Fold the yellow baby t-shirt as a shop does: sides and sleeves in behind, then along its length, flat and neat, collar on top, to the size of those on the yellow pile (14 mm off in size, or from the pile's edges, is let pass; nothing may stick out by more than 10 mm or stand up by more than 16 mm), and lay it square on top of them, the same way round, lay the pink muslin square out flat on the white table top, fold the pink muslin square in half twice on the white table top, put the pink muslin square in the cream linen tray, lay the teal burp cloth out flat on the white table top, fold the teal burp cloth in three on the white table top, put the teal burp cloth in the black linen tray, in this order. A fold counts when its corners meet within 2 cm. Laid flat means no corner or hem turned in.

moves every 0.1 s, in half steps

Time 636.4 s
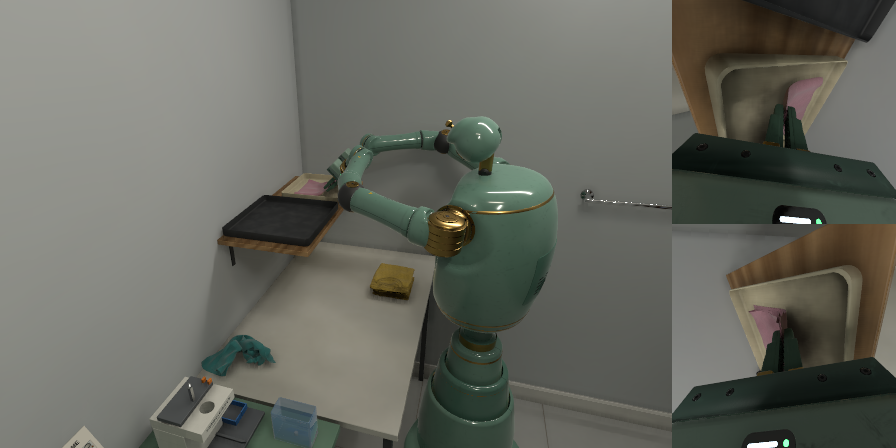C526 R496650672434571525569570480003e604610655 L487651643440570539432430522004e509623550

R512512496495502497500 L510508495496502495500
R514512497496502495500 L511508498496502495500
R512512496496500495500 L509508497496502495500
R512510496495500497500 L509508497496500495500
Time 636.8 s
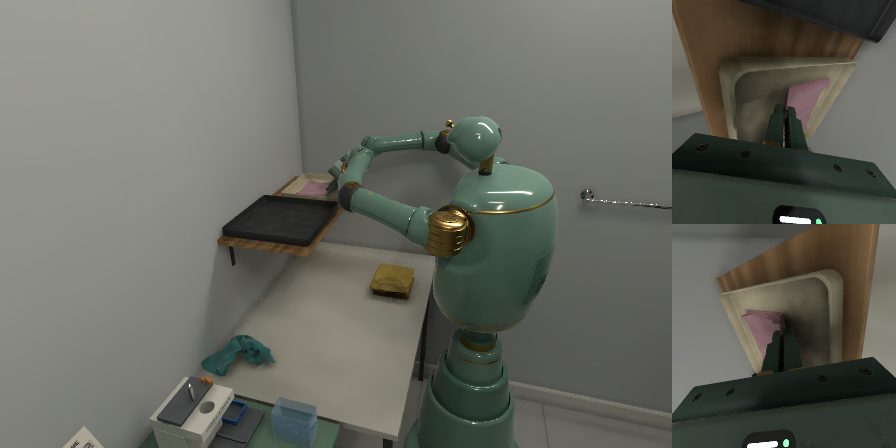C526 R498653671437574524570568478003e605611656 L489653643442573537431432525004e509623550

R509508497497502498500 L509506497498500496500
R509506497 L509506497
R508506495499500497500 L508506495498500499500
R507504497 L507506497
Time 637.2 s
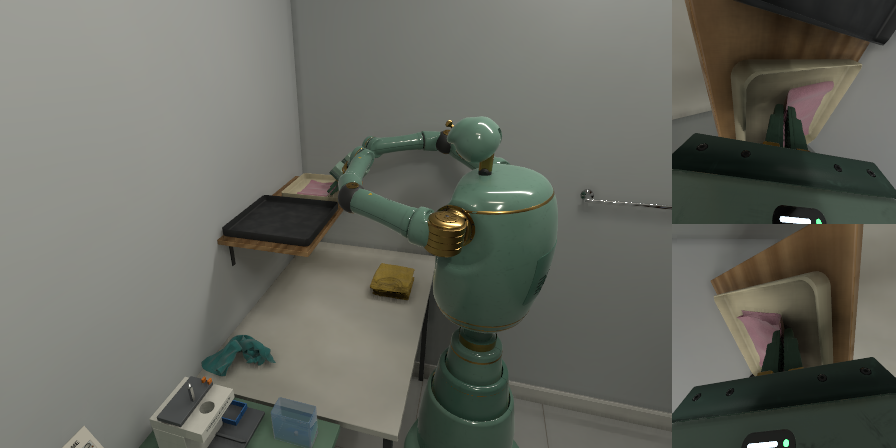C526 R500655670438575523571566476003e607611657 L490655642444574536429434526004e509624550

R506504499 L506504499
R507506497 L506504499
L507504497
R504502498
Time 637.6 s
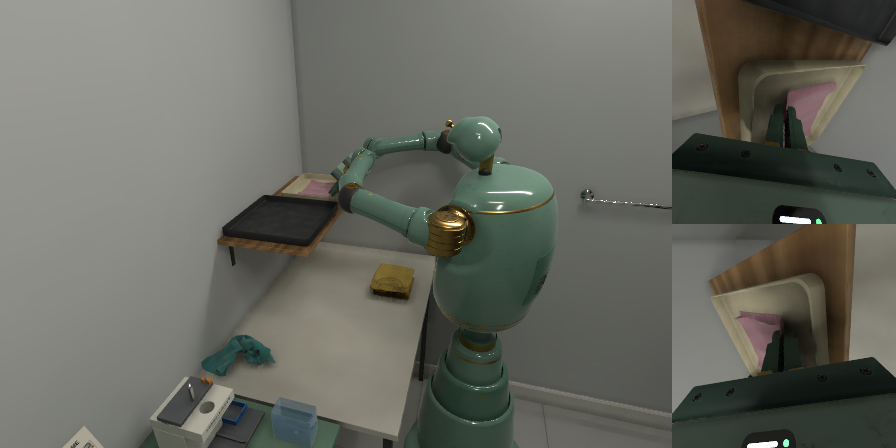C526 R501655670438575523571566476004e607611657 L492656642444574536429434526004e509624550

hold
hold
hold
R500500500500500500514 L500498500500500500515
R498498499500500500510 L500496500500500500509
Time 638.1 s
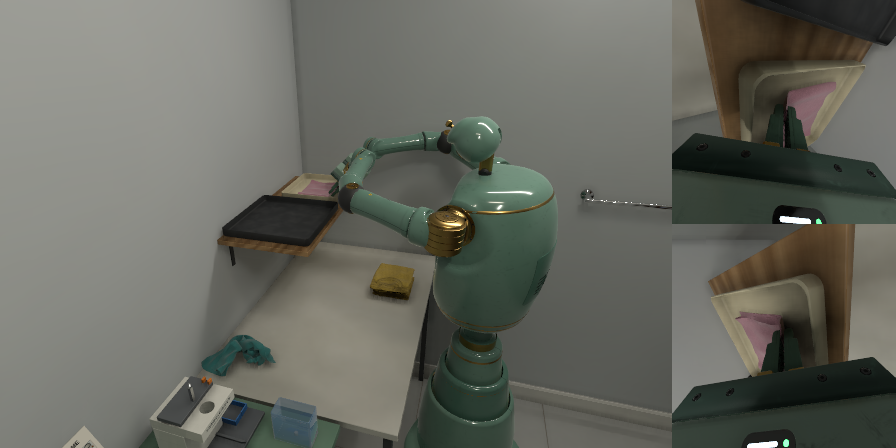C526 R501656670438575523571566476004e607611657 L491656642444574536429434526014e509624550

R497496501 L497496501
R496494500500500500516 L496494502500500500506
R496494500 L496494502
R497494501 L497494501
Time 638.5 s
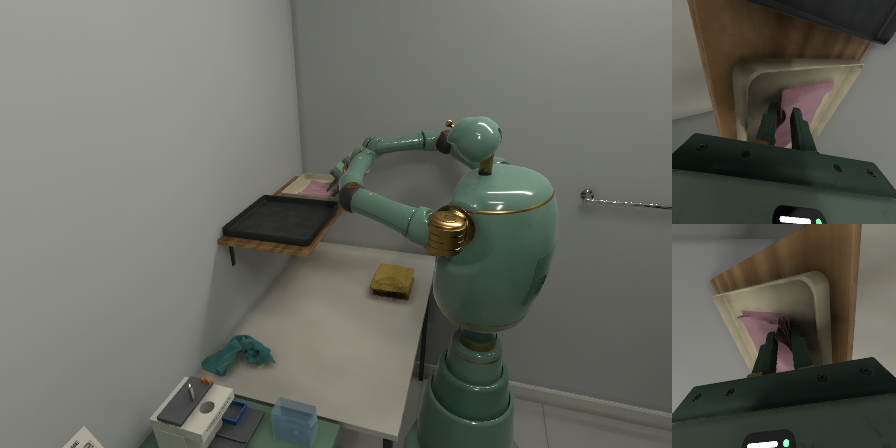C526 R500655670438575523571566476020e607611657 L491655642444574536429434526019e509624551

R502494501 L501494498
R506492499 L505492496
R509492497 L509492494
R512492493 L510492492
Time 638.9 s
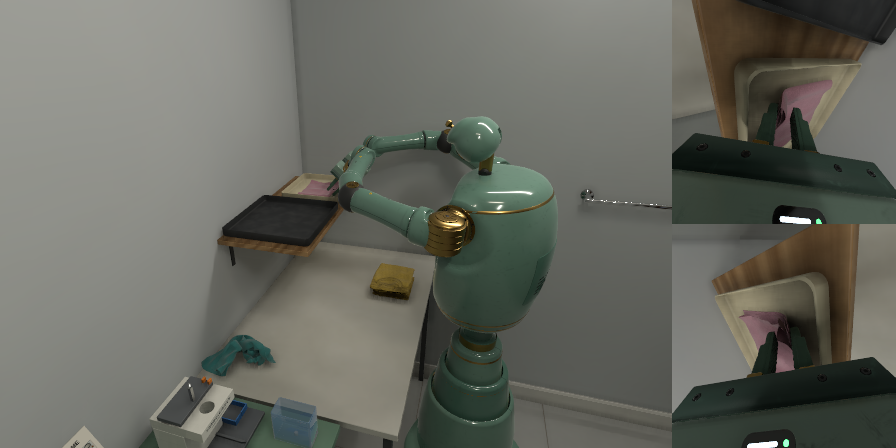C526 R501653670438575523571566476020e607610657 L492653642444574536429434526019e509623550

R513492494 L510492492
R512490496 L512492493
R512490496 L512490493
R513490494 L512490493
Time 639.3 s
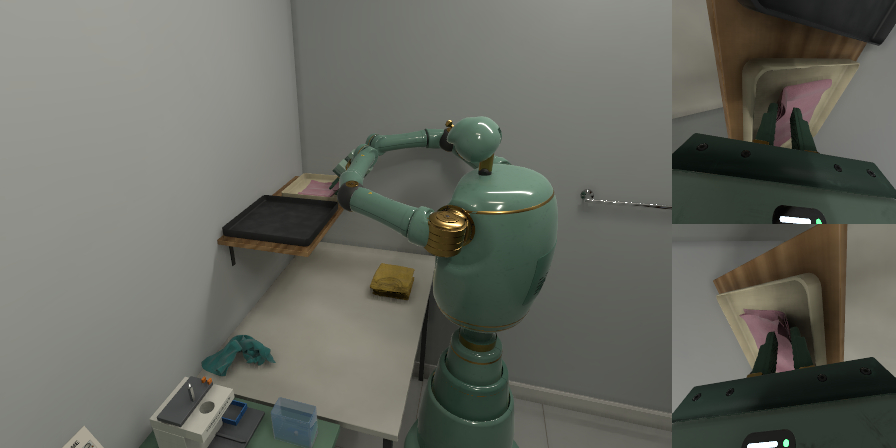C526 R503652669438575523571566476020e610609658 L494652640444574536429434526019e509622549

R513490494 L513488491
R513488494 L513488491
R512486496 L510488492
R512486496 L509488494
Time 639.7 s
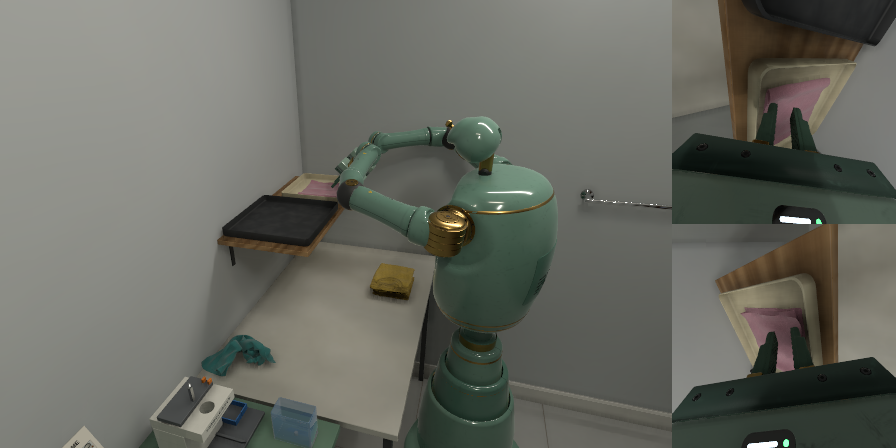C526 R506649668438575523571566476020e613607659 L496649639444574536429434526019e508621549

R509484497 L508484495
R505482496 L505482496
R504480498 L505480496
R504478498 L502480497
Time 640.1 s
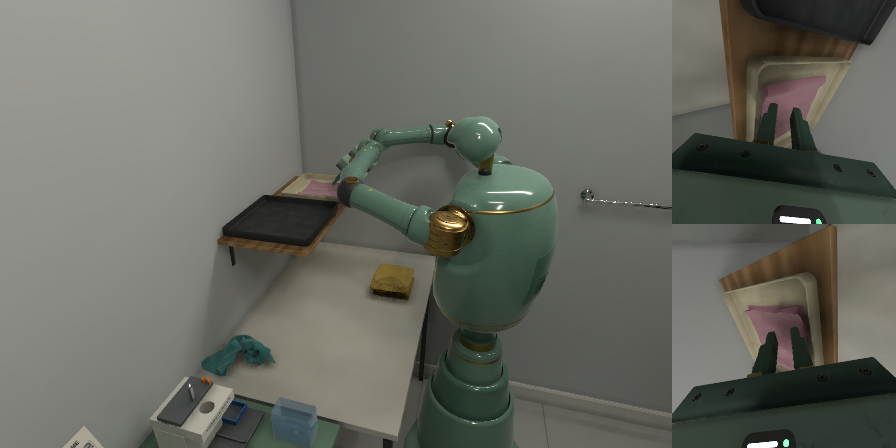C526 R507646668438575523571566476020e614606659 L497646638444574536429434526019e508619548

R504480498 L502482497
R502486497 L503484499
R501492498
L501496498
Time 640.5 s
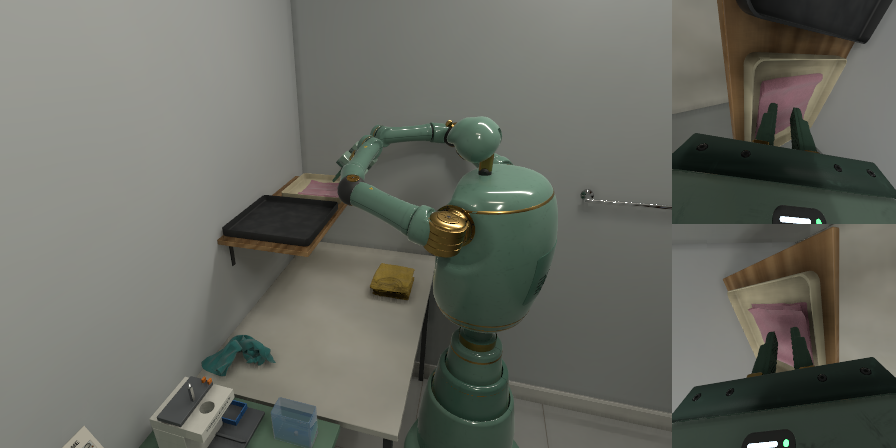C526 R507643668438575523571566476020e614605658 L497643638444574536429434526019e509617549

hold
hold
R494502501498500499500
R488506504498500496500
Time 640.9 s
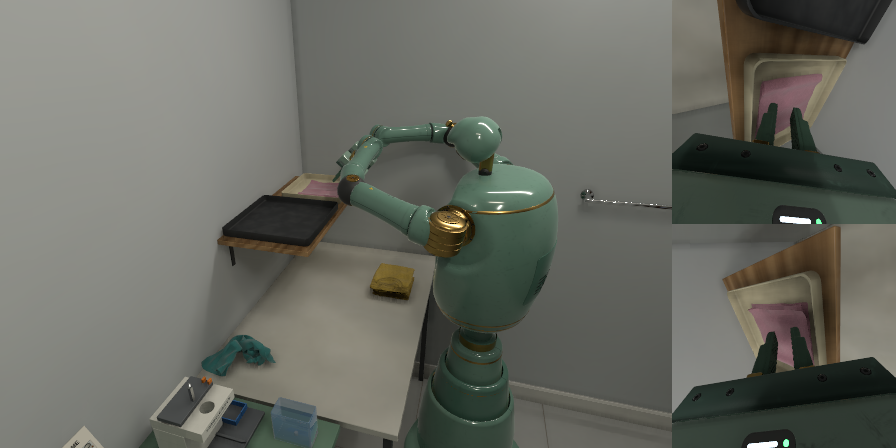C526 R507643668438575523571566476020e614605658 L497643638444574536429434526019e509617548

R482510505498498496500
R480510506498498496500
R480508506499498494500
R481510507499500494500
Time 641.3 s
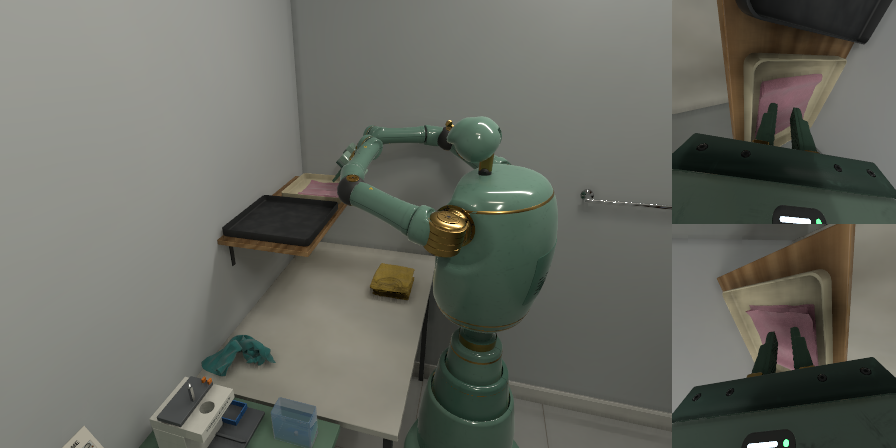C526 R502646670441578520575562476020e608607656 L497643638444574536429434526019e509617548

R483510504
R486510503498500499500
R491512503
R493516503
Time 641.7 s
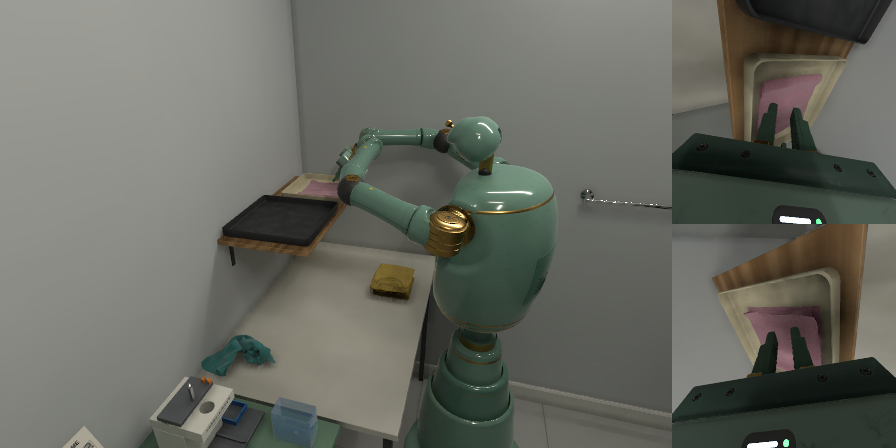C526 R499649671442579520575561475020e604609654 L497643638444574536429434526019e509617548

R495518504
R496518502
R497516501
R497512501
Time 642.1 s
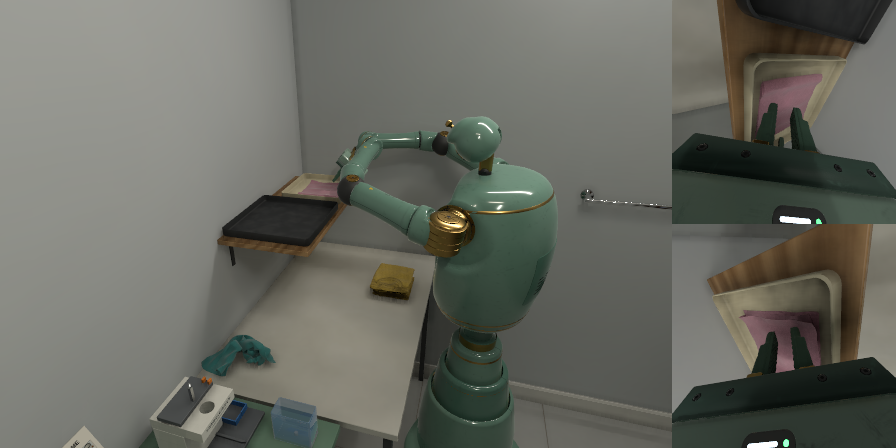C526 R498653671442579520575561475020e603612654 L497643638444574536429434526019e509617548

R500506500
hold
hold
R501500498
Re499492497
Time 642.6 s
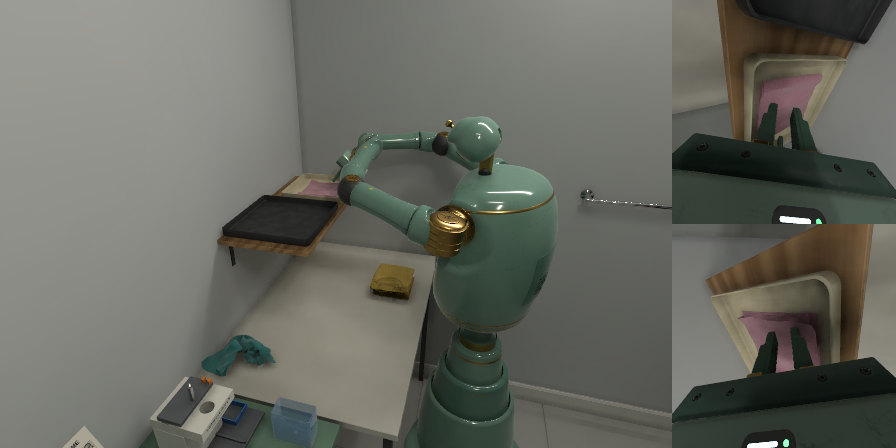C526 R498653671442579520575561475020e603612655 L497643638444574536429434526019e509617548

hold
R501500498
R501502498
R500504500
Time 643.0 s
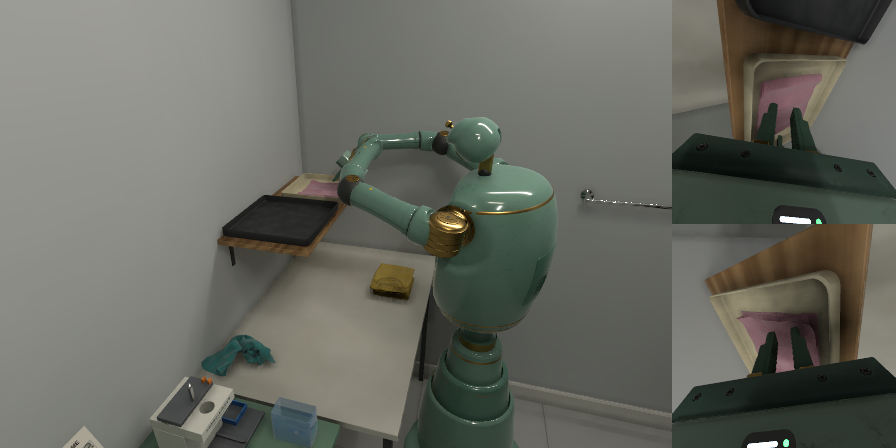C526 R498654671442579520575561475020e603611654 L497643638444574536429434526019e509617548

R500504500
R501504498
R503504499
hold
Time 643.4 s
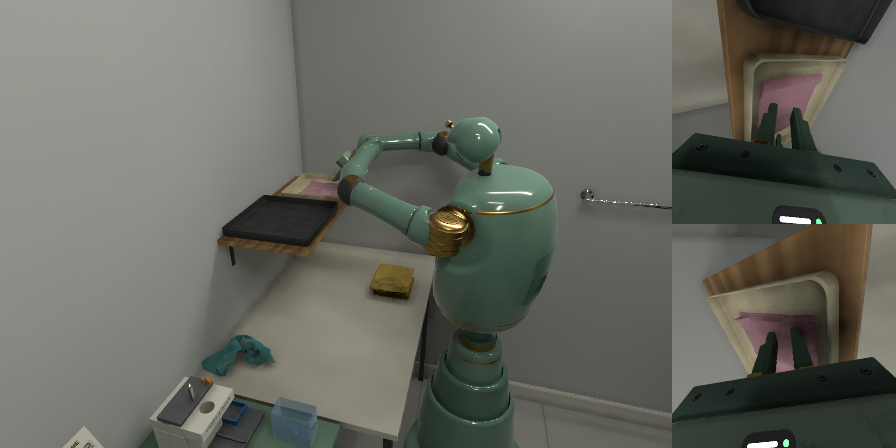C526 R498655671442579520575561475020e603612654 L497643638444574536429434526019e509617548

R500504500
R500504500
R501504498
R500500500
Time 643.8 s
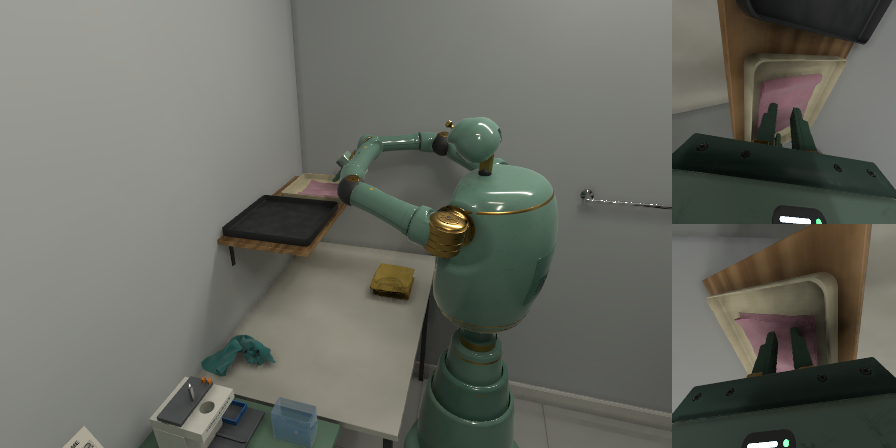C526 R498655671442579520575561475019e603612655 L497643638444574536429434526019e509617548

hold
hold
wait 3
R503500502
R505500503
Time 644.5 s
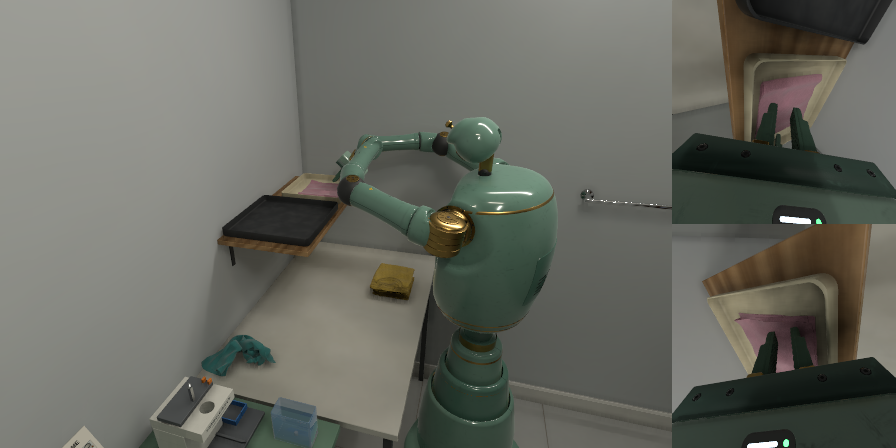C526 R498655671442579520575561475019e603612655 L497643638444574536429434526019e509617548

R504500505
R504500505
R504500505
R505500503
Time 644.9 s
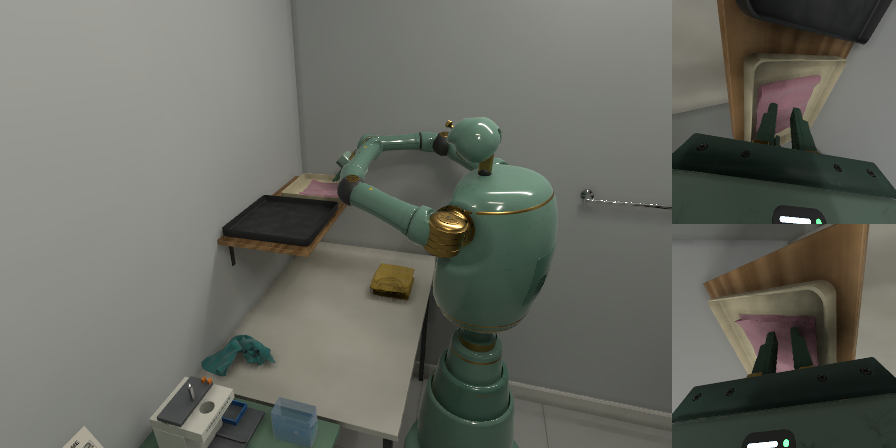C526 R499655673442579520575561475019e603612655 L497643638444574536429434526019e509617548

R503500502
hold
hold
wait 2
R503494499501500498500
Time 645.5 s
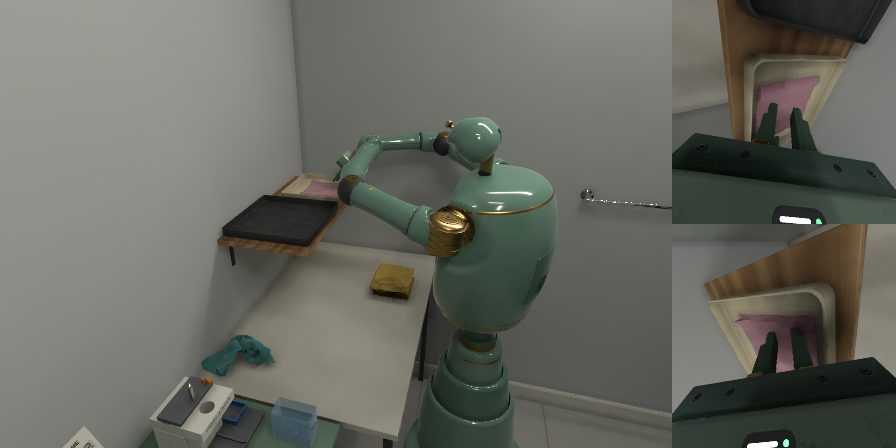C526 R500655673442579520575561475019e604612655 L497643638444574536429434526019e509617548

R503488499
R501482498
R502478497502498501500
R503474495
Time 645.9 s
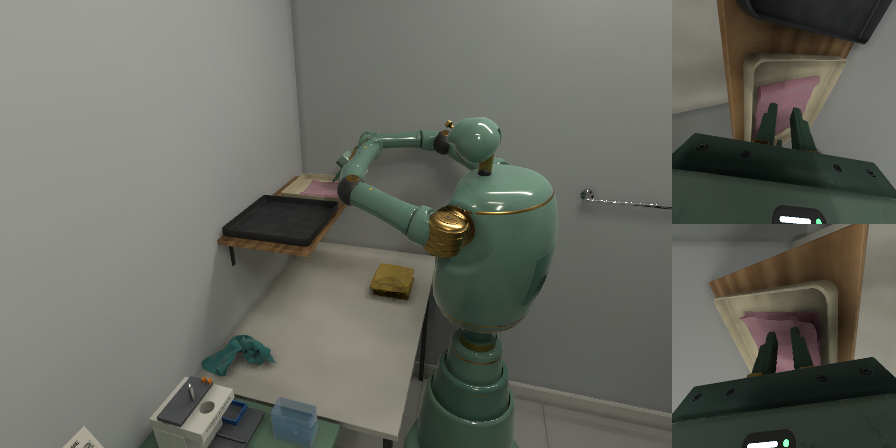C526 R500652673442579520575561476020e604611655 L497643638444574536429434526019e509617548

R503472495502500501500
R503468495502500504500
R503466492503500507500
R505466492501500506500
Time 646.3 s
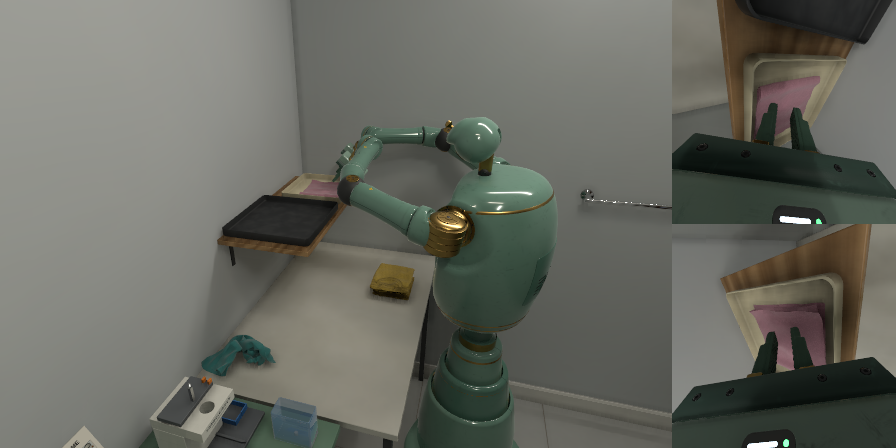C526 R500645671440577521573564477020e606608655 L497643638444574536429434526019e509617548

R505468492501500506500
R503472492501500506500
R503480492
R503488495
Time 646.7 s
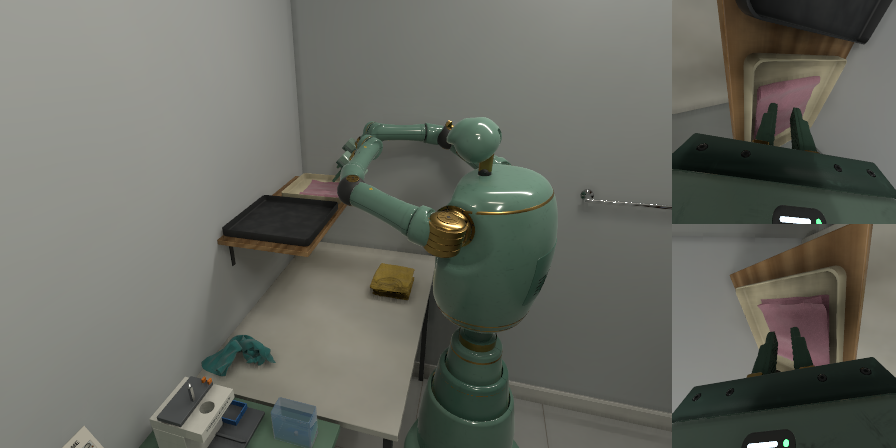C526 R501640670438575522572566477020e608606655 L497643638444574536429434526019e509617548

hold
hold
R500500500
hold
B497506504
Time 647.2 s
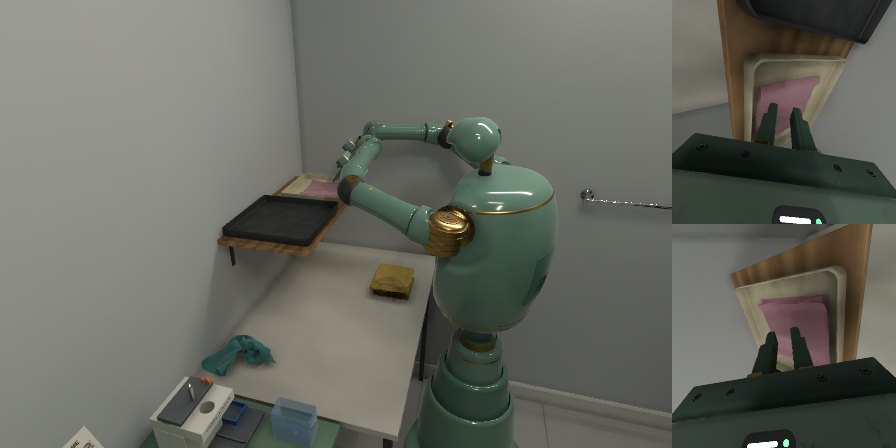C526 R501640670438575522572566477020e608606655 L497643638444574536429434526019e509617548

B492515510
B487525517
B483533522
B480538526
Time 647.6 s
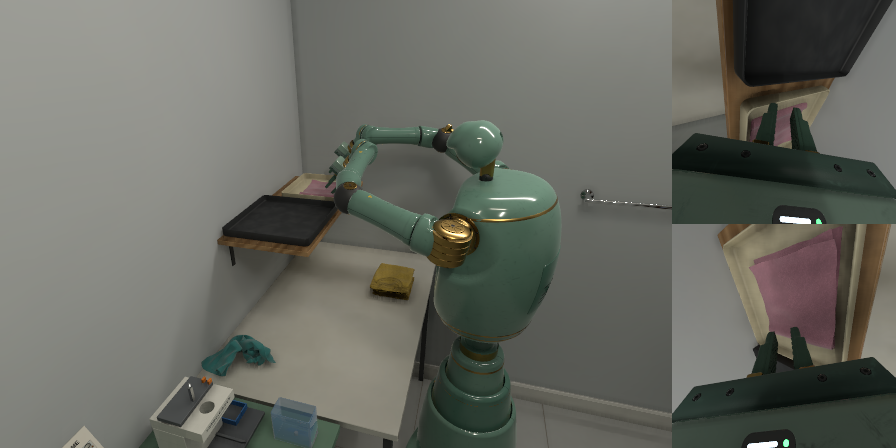C526 R491640650437575518573566481020e600606644 L489643618442574533428434522019e506617533

B479540527
B480539526
B482535523
B486528519
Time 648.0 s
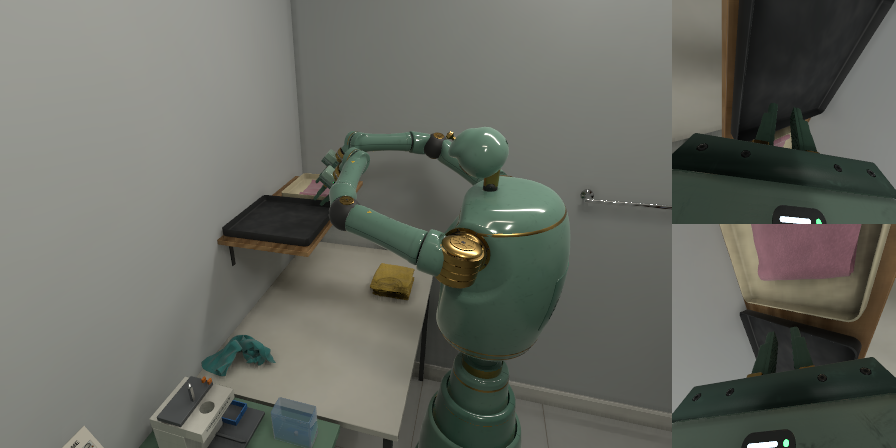C526 R479640623436575514574566487020e588606625 L480643591440574529427434516019e503617507

B491518512
hold
hold
hold
